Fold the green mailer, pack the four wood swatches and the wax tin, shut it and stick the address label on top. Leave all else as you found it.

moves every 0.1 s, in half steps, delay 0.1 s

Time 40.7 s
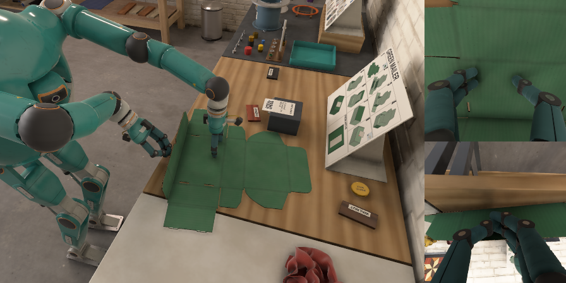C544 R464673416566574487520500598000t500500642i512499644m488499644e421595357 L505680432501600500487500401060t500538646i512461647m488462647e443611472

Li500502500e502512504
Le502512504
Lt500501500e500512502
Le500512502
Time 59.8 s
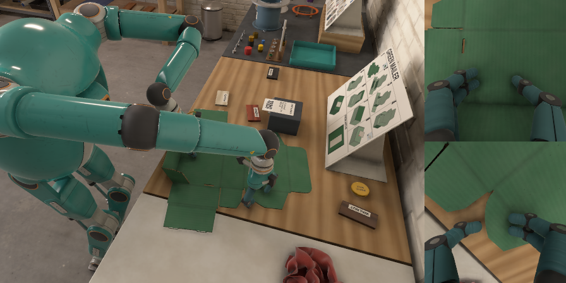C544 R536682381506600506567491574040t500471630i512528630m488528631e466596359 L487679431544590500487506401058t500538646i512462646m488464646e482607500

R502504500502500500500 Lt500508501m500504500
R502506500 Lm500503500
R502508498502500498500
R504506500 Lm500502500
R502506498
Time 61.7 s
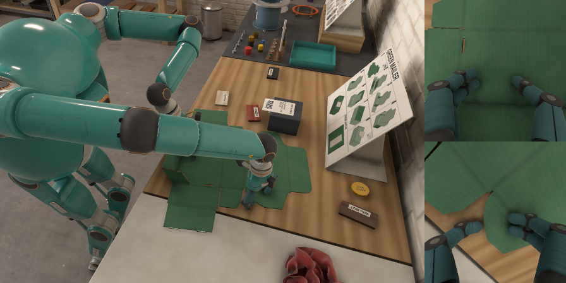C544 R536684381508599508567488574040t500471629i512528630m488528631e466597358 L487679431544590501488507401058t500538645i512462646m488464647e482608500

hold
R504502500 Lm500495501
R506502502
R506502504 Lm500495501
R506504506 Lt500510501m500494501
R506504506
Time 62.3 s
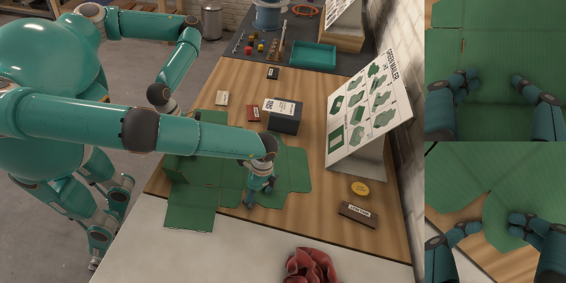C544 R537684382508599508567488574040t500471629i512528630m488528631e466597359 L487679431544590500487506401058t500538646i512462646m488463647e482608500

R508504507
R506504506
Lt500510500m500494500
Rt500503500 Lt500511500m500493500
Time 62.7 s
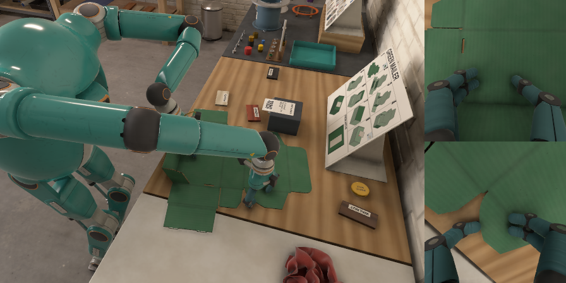C544 R538684382508599508567489574042t500469629i512528630m488528631e466598360 L487679431544590500488506401058t500538646i512462646m488463647e482608500

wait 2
R504502504t500504500
R504500504
R504496504t500505500 Lm500496501
R504494504 Lm500497501
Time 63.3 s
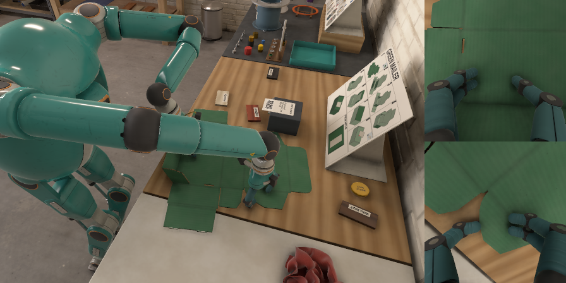C544 R538684382508599508567489574042t500469630i512528630m488528631e466598360 L487679431544590500488506401060t500538645i512462646m488460646e482608500

R504490504t500505499
R504486506t500506499
R504486506t500506498e500486506 Lm500498501
R504486506
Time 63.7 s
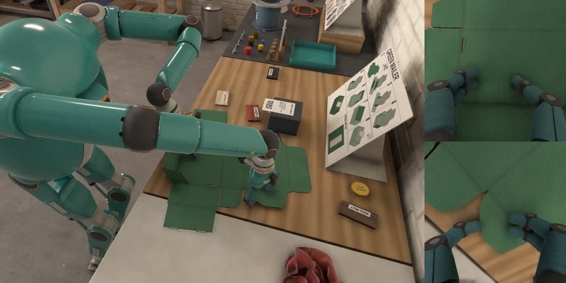C544 R538682382508599508567489574042t500469631i512528630m488528631e466597359 L487679431544590501488507401060t500538645i512462646m488460646e482608500

R503486508t500506497
R503486508 Lt500510501m500498501
Rt500500499
R502498500t500497501 Lm500498501
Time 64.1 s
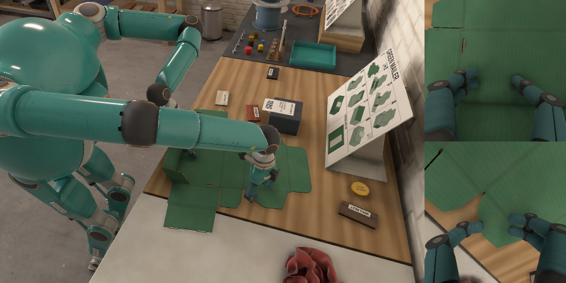C544 R538679384508599508567488574036t500475629i512528630m488528631e466594360 L487679431544590501488507401060t500539645i512462646m488461647e482607500

Rt500496501
Lm500499501
hold
R499492492504504500500 L498510500
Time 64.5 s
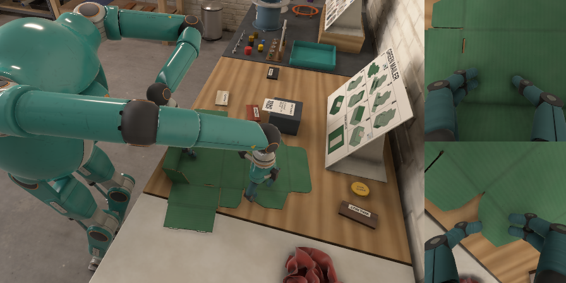C544 R538679384508599508567488574039t500471629i512528630m488528631e466594360 L487679431544590501488507401060t500539645i512462646m488461647e482607500

R493480482508512501500 L498498500t500509502
R490472475512516501500 L498486498
R488468475512518501500 L498474496t500501500i500501500m500501499
R488468475512518501500 L494470496504510502500t500486498i500507499m500508498
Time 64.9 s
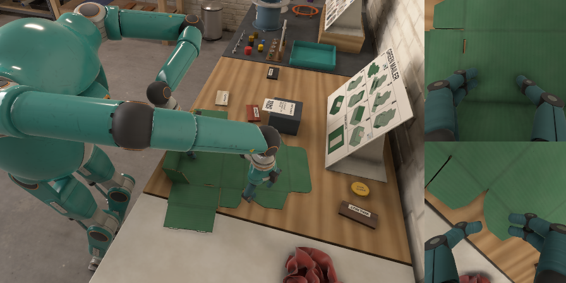C544 R536674380509599514573484567040t500471629i512528630m488528631e464590354 L487677431543590501487507401069t500547647i512462646m488460648e482606500

R487470477512516501500 L490472495505522508500t500474495i500515498m500517497
R487472477512516501500e480472463 L491474491507528513500t500500499i500498501m500499500
R485472479512516501500 L493474491509530513500t500501501i500497502m500498501
R489482483508512501500 L493474491509530513500t500510501i500491501m500491501
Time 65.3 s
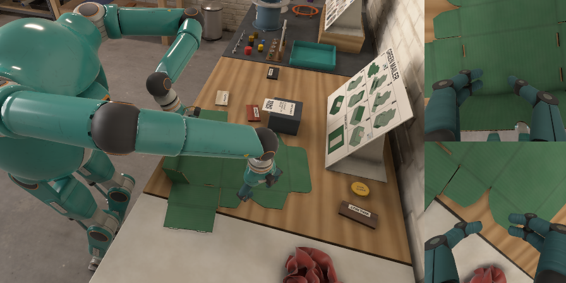C544 R534667375511597521581479555040t500471629i512528630m488528631e460584346 L485671430537593499471510405048t500533645i512468646m488469646e483601500

L495470490507530513500
R498502500 L493474489507530513500t500502500
L491474489507530513500e498472498
L491474489507530513500
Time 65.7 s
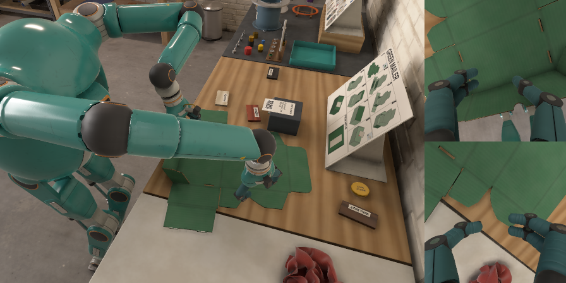C544 R532665374512597523583477552040t500471629i512528630m488528631e458582342 L483665427528596497450512414060t500539645i512462646m488462647e483596501

L493472489507532513500
L492484493507532513500
L490492495505530508500
L488498493504530506500
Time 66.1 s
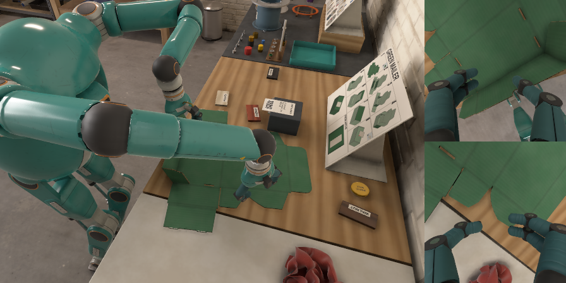C544 R532665374512597523583477552040t500471629i512528630m488528631e458582342 L481660426519598497430511429060t500539645i512462646m488462647e482592500

L487498491504532506500
L486498493504532506500
L486498495504532506500
L488498493506532506500
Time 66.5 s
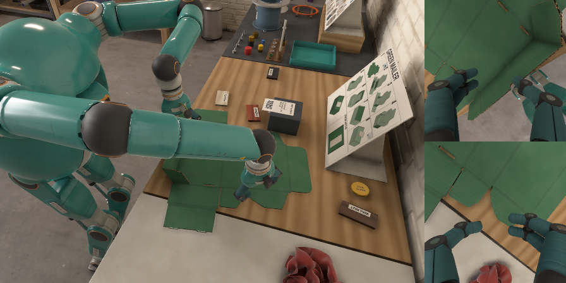C544 R532665374512597523583477552040t500471629i512528630m488528631e458582342 L478659424514599496415510448060t500539645i512462646m488462647e482592499

L486498493506532506500
L486498493504530506500
L484500493504530506500
L486500493504532506500
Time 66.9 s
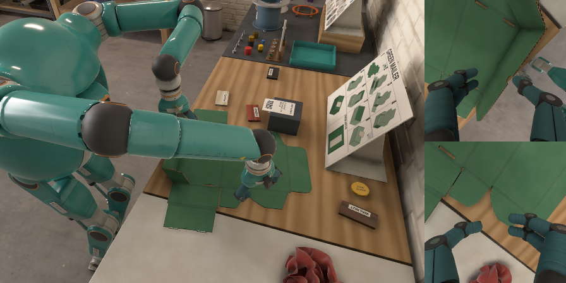C544 R532665374512597523583477552040t500471629i512528630m488528631e458582342 L475659423509600496405507470060t500539645i512462646m488462647e482592498

L486500493504532506500
L486500493504532506500
L486498493504532506500
L486498493504532506500
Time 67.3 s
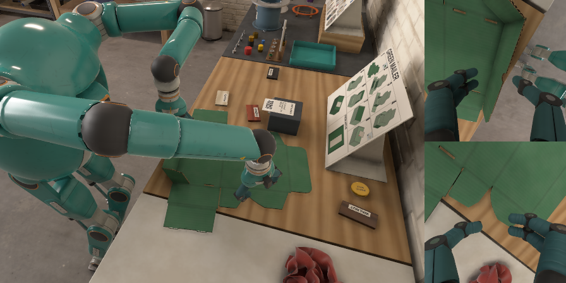C544 R532665374512597523583477552040t500471629i512528630m488528631e458582342 L472659421504600498400503494060t500539645i512462646m488462647e483592496

L487498491504530506500
L490498493504522504500
hold
hold
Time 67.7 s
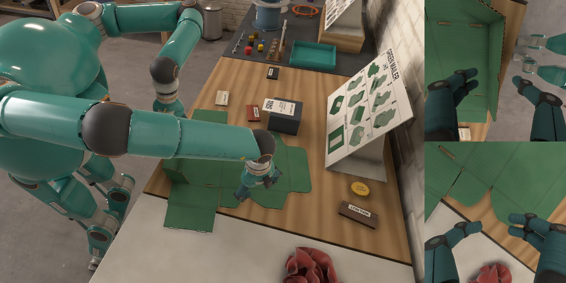C544 R532665374512597523583477552040t500471629i512528630m488528631e458582342 L469658420500600500401500513060t500539645i512462646m488462647e483593493

hold
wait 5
R498500498 L500502500500502500500 B500499502
R496500496500502500500 B500497504
R495500492500504500500 L500500498500502500500 B500496507
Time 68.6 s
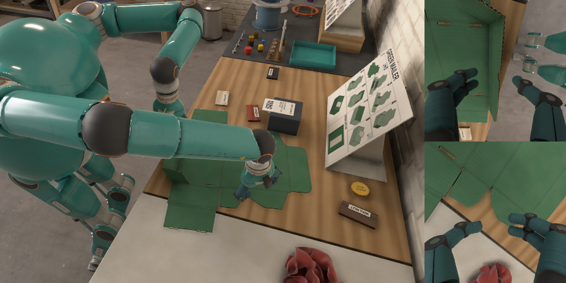C544 R532665374512597523582477552040t500471629i512528630m488528631e458582342 L469658420500600500401500513060t500539645i512462646m488462647e483593493

R495500490500504500500 L500500498500504500500 B500495509
R493500489500504500500 L500500500500506500500 B500493512
R491500487500506500500 L500500500500506500500 B500491514
R489500483500506500500 L498500498500506500500 B499490516
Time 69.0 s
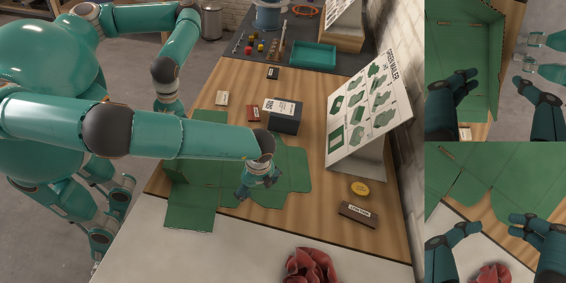C544 R532665374512597523583477552040t500471629i512528630m488528631e459581340 L470658420500600500401500513060t500539645i512462646m488462647e481593494

R487500483500506500500 L498500498500506500500 B499489518
R487500483500508500500 L498500498500508500500 B500488520
R487498481500508500500 L500500498500508500500e500492498 B500487521
R487500479500508500500 L502500498500508500500 B500487522
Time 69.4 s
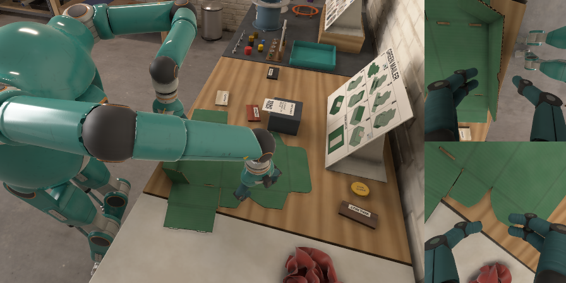C544 R532665374512597523582477552040t500471629i512528630m488528631e461579336 L469658420500600500401500513060t500539645i512462646m488462647e477593494

R483500479500510500500 L500500500500508500500 B500487522
R483500481500510500500 L498500500500510500500 B500486523
R483500481500510500500 L498500500500510500500 B500485524
R486502477500508500500e489484487 L500500498500510500500 B500486524
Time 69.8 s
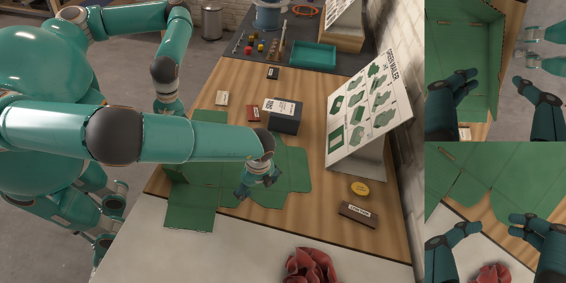C544 R532665375512597523582477552040t500471629i512528630m488528631e464576332 L469658421500600500401500512060t500539645i512462646m488462647e472592495

R486500477500508502500 L500500496500508500500 B500486523
R485498481500508500500 L500500500500508500500 B499486522
R485500481500508500500 L498500500500508500500 B499487521
R487502481500508500500 L498500498500508500500 B500488520
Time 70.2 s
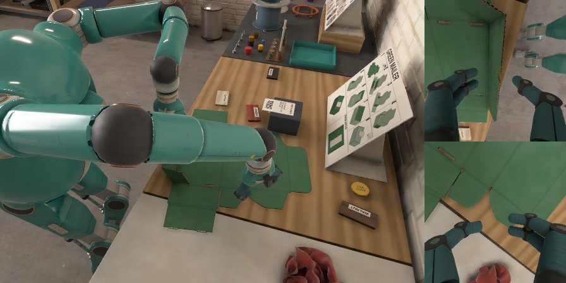C544 R532665375512597523582477552040t500471629i512528630m488528631e468573329 L469658420500600500401500512060t500539645i512462646m488462647e467592495

R489500485500508500500 L500500498500508500500 B500489519
R489500487500506500500 L502502500500506500500 B500490517
R489500485500506500500 L500500500500506500500 B500491515
R491500487500506500500 L498500500 B500492513
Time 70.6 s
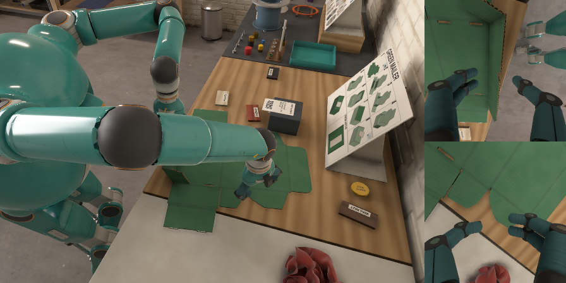C544 R533665375512596523582477552040t500471629i512528630m488528631e472571326 L470658421500600500401500512060t500539645i512462646m488462647e463592495

R495500492 L500500500500504500500 B500494510
R496500494500502500500 L500500500500504500500 B500495508
R496500496500502500500 B500497506
B500498503
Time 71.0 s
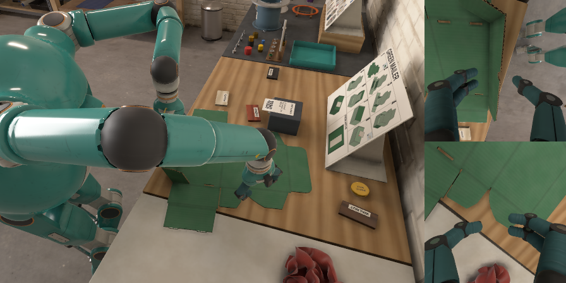C544 R533665375512596523582477552040t500471629i512528630m488528631e474570324 L470658421500600500401500512060t500539645i512462646m488462647e461592495

hold
hold
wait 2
Rt500495506i500505506m500506506
Rt500481514i500520514m500520514
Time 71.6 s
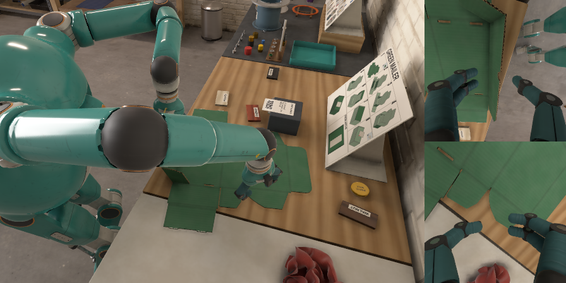C544 R533665375512596523582477552040t500471629i512528630m488528631e474570324 L470658421500600500401500512060t500539645i512462646m488462647e460592494

Rt500466516i500535516m500535516
Rt500461510i500539510m500538510
Ri500526503
Rt500486499i500512499m500513499
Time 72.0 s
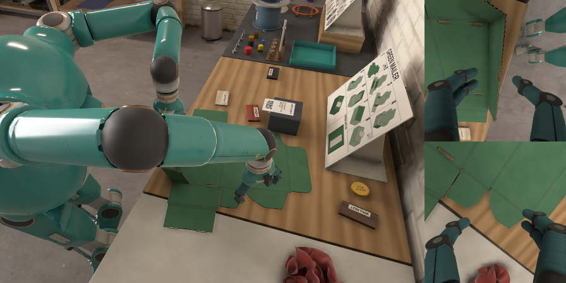C544 R533665375512596523582477552105t500439647i512562648m488561647e474570324 L470658421500600500401500511060t500539645i512462646m488462647e460592494

hold
hold
R502504494512504505500t500504500i500496500m500496500 L502510500t500499500m500501500
R503508488522508507500t500509500i500491500m500491500e493544451 L502520498t500496500i500503500m500503500e500506502
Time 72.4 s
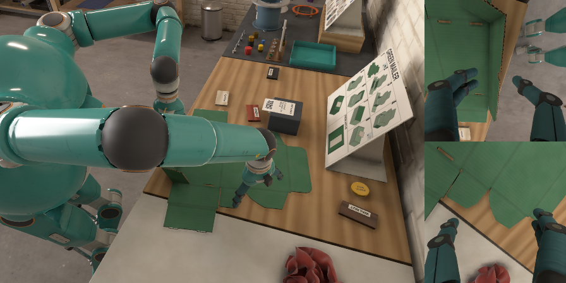C544 R533665375512596524582477552126t500426646i512573647m488574647e474570324 L470658421500600500401500511060t500539645i512462646m488462647e460592494

R503512480527510510500t500511500i500488500m500488500e490550445 L502526498t500498500m500502500e502516498
R501510480527510510500t500504501i500499501m500499501 L502524498t500495500i500504500m500504500
R501510484527510510500t500512502i500492502m500492502 L502526500t500499500i500502500m500502500
R501506486527508510500t500502499i500494499m500494499 L502522500t500495500i500503500m500504500
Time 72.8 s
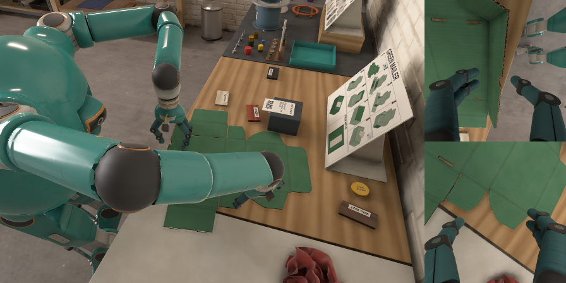C544 R533668372508591542587474541113t500435647i512565648m488566648e472579315 L470664420500600500401500512053t500535645i512465646m488465647e461595494

R501510484527508510500t500507499i500492499m500492499e488552463 L500524500500502500500t500499500i500502500m500502500
R503512484527510510500t500505498i500493498m500493498e486556465 L502522498t500494499i500504499m500504499
R501512484527510510500t500507499i500490499m500490499e488554469 L502518496t500497500i500503500m500503500
R503510484527510510500t500506500i500489500m500489500e488552475 L502516498t500494499i500504500m500504500
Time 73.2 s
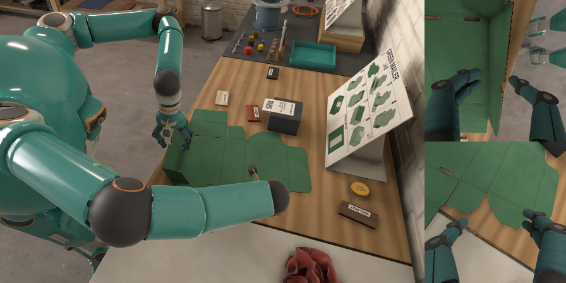C544 R534669369505581559592473529094t500444646i512554647m488555647e470589307 L471668420500600500401500512046t500531645i512468646m488468646e461598494

R501514486527510512500t500507500i500488500m500488500e489556479 L500520500t500486496i500511498m500511498
R505506486529510510500t500507500i500488500m500488500e487552483 L502514498t500496500i500506500m500506500
R501516486527508510500t500507500i500488500m500488500e489554485 L500520500t500498502
R501510486528510508500t500507500i500488500m500488500e487552487 L502514500t500500502i500502501m500502501
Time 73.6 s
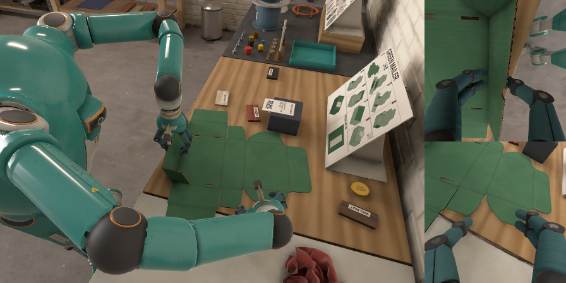C544 R534671366504567574595476517072t500452646i512540647m488541647e467601303 L471672420500600500401500512030t500523644i512476645m488476646e461600493

R499514484527510510500t500508500i500488500m500488500e487554489 L500510500t500498501i500503501m500503501
R503508482527510510500t500508500i500488500m500488500e486552493 Li500504500m500504500
R499518486527508512500t500511500i500488500m500488500e490558497 Lt500495498m500503499
R503508488527510510500t500505500i500495500m500495500e486558499 Lt500490497i500506498m500507498
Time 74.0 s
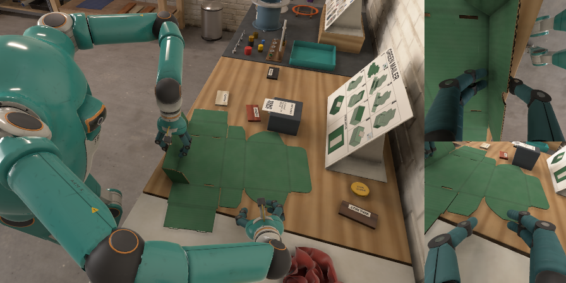C544 R534674363505552586598480506049t500461646i512527647m488527647e464612300 L471674420500600500401500512026t500522645i512478646m488479647e461602493

R501512488527510510500t500505500i500495500m500495500e486562503 Lt500500501i500501500m500501500
R501512490525510510500t500506500i500495500m500495500e485560507 Lt500503502m500499501
R500516498516506507500i500495500m500495500e491546509
R504512506t500506500i500495500m500495500e499526510
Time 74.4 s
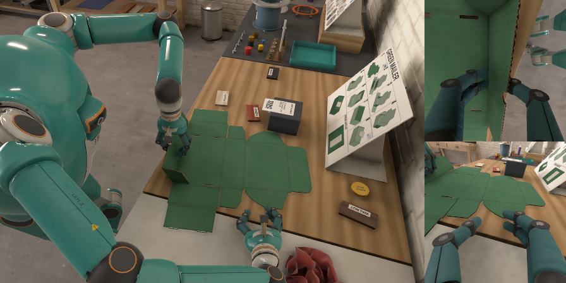C544 R534676361508535593599487496034t500469646i512520647m488520647e461624301 L471674420500600500401500512022t500520646i512480646m488481646e461602493

R503514512t500506500i500495500m500495500e503518510 Lt500501500
R503514512t500506500i500495500m500495500e501516510
Rt500506500i500495500m500495500
Rt500506500i500495500m500495500
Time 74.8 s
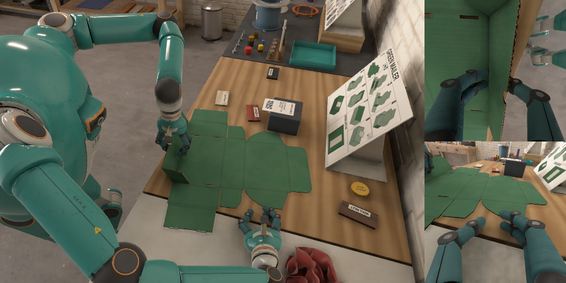C544 R535678363508534594599487496022t500476646i512514647m488515647e461629303 L471674420500600500401500512024t500521646i512480646m488480647e461602493

R500500500t500506500i500495500m500494500
Rt500506500i500494500m500494500
Rt500506500i500494500m500494500
Rt500506500i500495500m500495500
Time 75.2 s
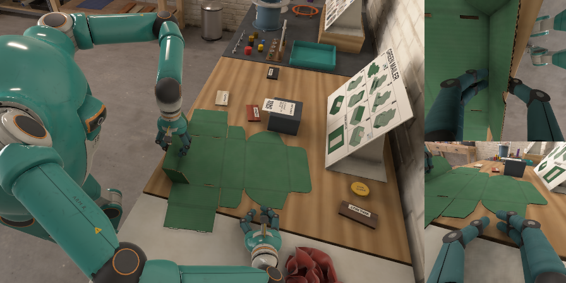C544 R535678363508534594599487496009t500483646i512508647m488508647e461630303 L471674420500600500401500512024t500521646i512480646m488480647e461602493

Rt500506500
Rt500506500 L500498500
Rt500506500
Rt500506500
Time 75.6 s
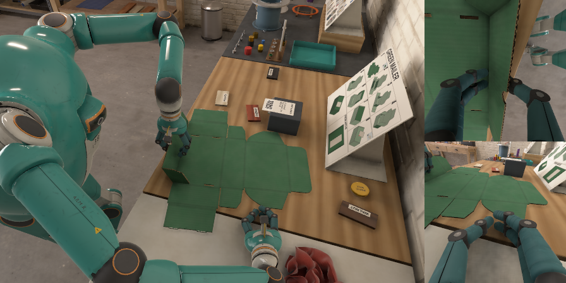C544 R535678363508534594599487496000t500490646i512504647m488505647e461629303 L471674420500600500401500512024t500521646i512480646m488480647e461602493

Rt500508496i500494497m500494497
Rt500513493i500489495m500489495
Rt500516490i500487493m500487493
Rt500525483i500480488m500480488
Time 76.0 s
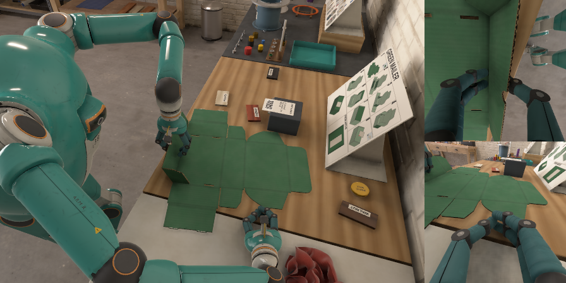C544 R535678363508534594599487496000t500495644i512502646m488502646e461629303 L471674420500600500401500512024t500521646i512480646m488480647e461601493

Rt500524484 Lt500494500i500504501m500505500
hold
Rt500521486 Lt500494500i500505500m500505500
Lt500494500i500506500m500505500
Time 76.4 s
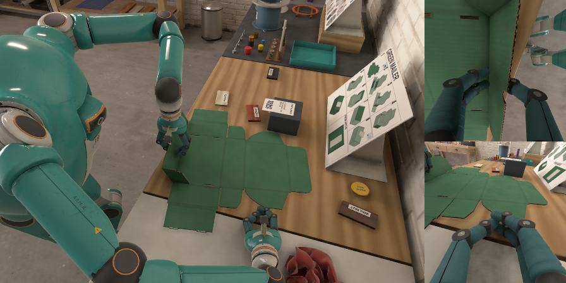C544 R535678363508534594599487496000t500498642i512500645m488500645e461629303 L471674420500600500401500512016t500516646i512483647m488484647e461601493

Ri500482490 Lt500494500i500506500m500505500
Lt500494500i500505500m500505500
Lt500494500i500506500m500505500
Lt500494500i500506500m500505500
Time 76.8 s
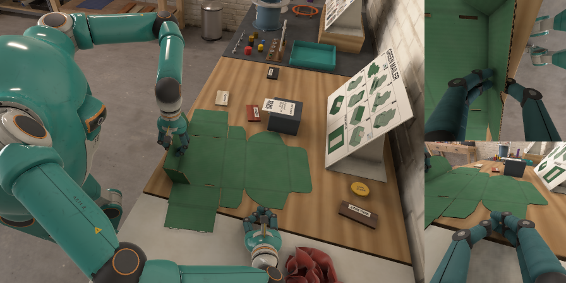C544 R535678363508534594599487496000t500498642i512500645m488500645e461629303 L471674420500600500401500512004t500510646i512489647m488489647e461601493

L500496498t500499500i500501500m500505500
L498490498t500494497i500505498m500504498
L498486498t500488493i500509495m500508496
L500484498t500483491i500512494m500511494
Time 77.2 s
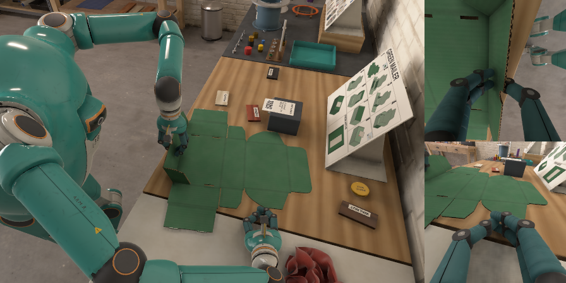C544 R535678363508534594599487496000t500498642i512500645m488500645e461629303 L471672419500600500401500512001t500509646i512491647m488491647e461601492

L500482498t500485492
L500484496t500485493i500512495m500511495
L500476496
L504462496
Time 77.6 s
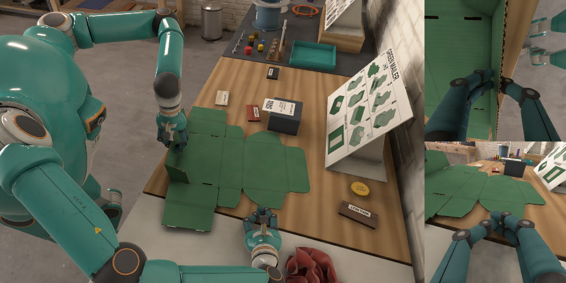C544 R535678363508534594599487496000t500498642i512500645m488500645e461629303 L471669419500600500401500512000t500507645i512491646m488492646e461599492

L506452496
L506450498
L506450500
L504450498
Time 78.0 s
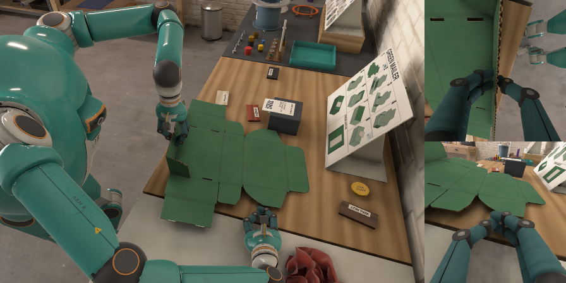C544 R535678363508534594599487496000t500498642i512500645m488500645e461629303 L472658418500600500401500512000t500506645i512491647m488491646e461594492

L504450496
L504448496
L504448496
L504450496
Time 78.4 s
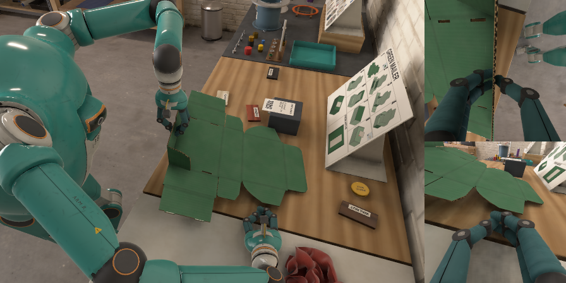C544 R535678363508534594599487496000t500498642i512500645m488500645e461629303 L473647418500600500401500512000t500506645i512491647m488491646e461588492

L504452498
L504452498
L504464498
L502482500
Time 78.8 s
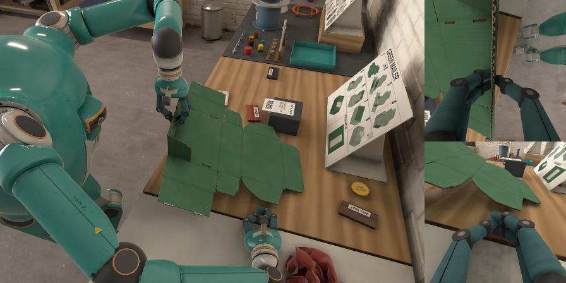C544 R535678363508534594599487496000t500498642i512500645m488500645e461629303 L474637417500600500401500512000t500506645i512491647m488491646e460583491

Lt500488494i500513494m500512495
L500500500
hold
L504492498
L510476497
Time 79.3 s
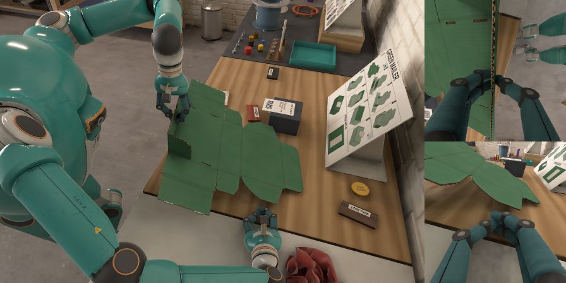C544 R535678363508534594599487496000t500498642i512500645m488500645e461629303 L474636417500600500401500512000t500506645i512491647m488491647e460581490

R494502504 L516464497e497476490
R483502513e485508485 L518460497
R475502516e477512480 L518460499
R473500518e475514480 L516460499
